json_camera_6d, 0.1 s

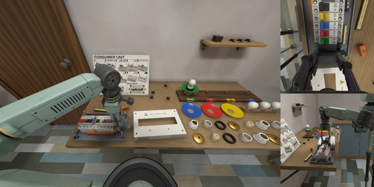R -112 125 481, 0 74 67, 1 -67 74, 44. Base. Head 0 42. Camera 516, 0 -74 -67
{"arm": {"position": [-0.112, 0.125, 0.481], "rotation": [-1.000, -0.012, 0.009, 0.015, -0.669, 0.743], "gripper": 0.044}, "base": [0.000, 0.000, 0.000], "head": [0.001, 0.734]}

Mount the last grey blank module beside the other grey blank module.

{"arm": {"position": [-0.112, 0.128, 0.485], "rotation": [-1.000, -0.012, 0.009, 0.015, -0.669, 0.743], "gripper": 0.035}, "base": [0.000, 0.000, 0.000], "head": [0.001, 0.734]}
